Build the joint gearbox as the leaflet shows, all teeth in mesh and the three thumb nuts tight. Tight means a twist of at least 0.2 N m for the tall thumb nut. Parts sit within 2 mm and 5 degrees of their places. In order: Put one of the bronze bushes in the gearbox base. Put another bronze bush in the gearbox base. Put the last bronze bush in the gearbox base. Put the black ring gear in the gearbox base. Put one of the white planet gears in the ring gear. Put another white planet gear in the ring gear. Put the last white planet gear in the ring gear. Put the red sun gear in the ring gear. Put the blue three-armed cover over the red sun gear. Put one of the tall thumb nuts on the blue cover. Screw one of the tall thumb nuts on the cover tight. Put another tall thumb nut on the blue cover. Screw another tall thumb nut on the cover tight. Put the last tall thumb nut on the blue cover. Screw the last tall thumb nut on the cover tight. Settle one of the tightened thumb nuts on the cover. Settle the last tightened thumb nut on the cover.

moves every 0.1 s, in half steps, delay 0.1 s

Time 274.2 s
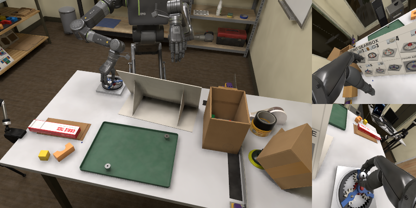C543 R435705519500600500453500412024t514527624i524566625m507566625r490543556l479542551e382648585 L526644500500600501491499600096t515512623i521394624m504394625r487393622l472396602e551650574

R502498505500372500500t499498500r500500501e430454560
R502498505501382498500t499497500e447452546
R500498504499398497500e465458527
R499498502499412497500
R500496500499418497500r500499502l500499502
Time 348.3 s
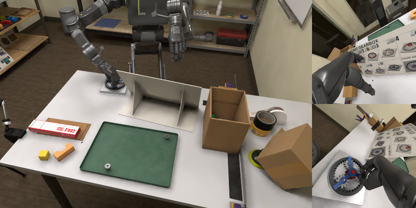C543 R440706520501600499596499471014t515532624i523562625m503562625r488557621l473559609e377647591 L526644500500600501491499600096t515512623i521394624m504394625r487393622l472396602e551650574

R502496501500504500500
hold
hold
hold
R502496501500504500500
R502496501499508502500
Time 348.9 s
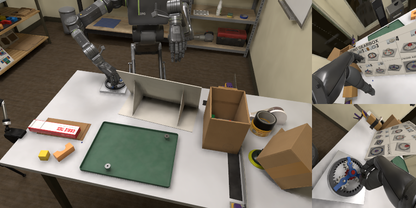C543 R440706520501600499595499469014t515532624i523562625m503562625r488557621l473559609e377647591 L526644500500600501491499600096t515512623i521394624m504394625r487393622l472396602e551650574

R502496501499512502500
R502496501500514500500
R503496499500512500500
hold
Rt501528488m502487495
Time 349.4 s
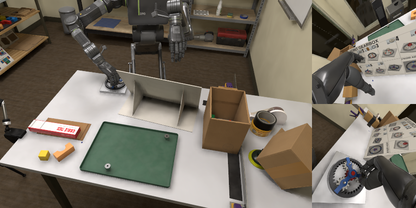C543 R441706521500600500592500462012t521534623i522560624m503562625r488557621l473559609e376647592 L526644500500600501491499600096t515512623i521394624m504394625r487393622l472396602e551650574

Rt497525488m502487494
Rt493513494i499488496m501490496r500497500l500497500
hold
R499498502500500500500m501491497
Rt493513493i498487495m501490496r500498500l500498500
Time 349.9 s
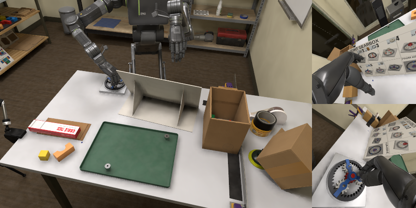C543 R442705520501600500592499461000t526551618i522555623m504557624r488554621l473556609e376647591 L526644500500600501491499600096t515512623i521394624m504394625r487393622l472396602e551649574

Rm501490496r500498500l500498500
Rt494514493i499487495r500498500
Rt496514493i500487495m501490496l500498500
Rt495508496i500492496m500494497r500502501l499502501
Rt492491503i501504500m500505500r500509501l499509501
Rt490474506i501515502m500515501r500514500l500517501
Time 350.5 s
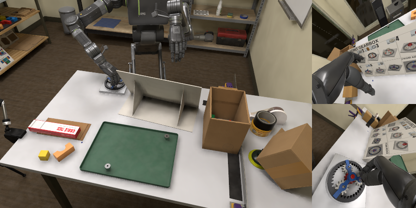C543 R442705520501600500592499461000t525551618i519554623m504555625r487553622l472555609e376647591 L526644500500600501491499600096t515512623i521394624m504394625r487393622l472396602e551650574

Rt490470506i501516502m500513500r500517500l500514500
Rt489466505i501513501m500511500r500511499l501508500
Rt488471503r500507500l501506499
Rt490482500r500503500
Rt499500500
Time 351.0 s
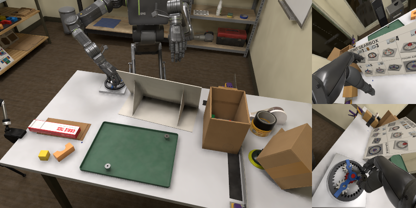C543 R441706520501600500592499461042t513515624i521572625m504572625r487572622l473573609e376647591 L525644500500600501491499600096t515512623i521394624m504394625r487393622l472396602e551649574

R500496504t503507500
R494494504499502502500t503509500
R493494501t502505500
R496494500
R500492500
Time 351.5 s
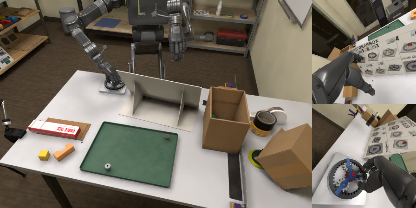C543 R440705520500600500592500460036t515521624i521572625m504572625r487573622l473575609e375647592 L526644500500600501491499600096t515512623i521394624m504394625r487393622l472396602e551650574

R502486501
R501476503
R501468503
R501456503
R501446503
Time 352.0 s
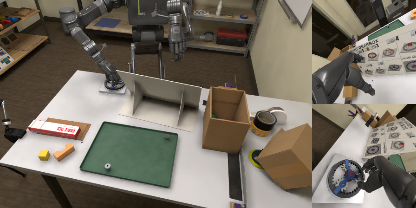C543 R440701520500600499592500460036t515521624i521572625m504572625r487573622l473575609e375645592 L526644500500600501491499600096t515512623i521394624m504394625r487393622l472396602e551650574

R501454503
R501476503
hold
hold
hold
hold
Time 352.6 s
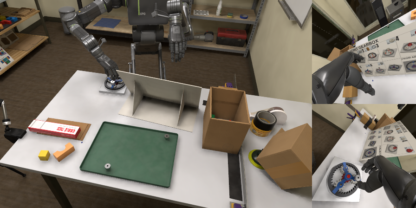C543 R440694520500600500592500460036t515521624i521572625m504572625r487573622l473575609e374643592 L526644500500600501491499600096t515512623i521394624m504394625r487393622l472396602e551650574

hold
R504496501
hold
R504496501
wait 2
R490486503500502500500
R475474503500506500500
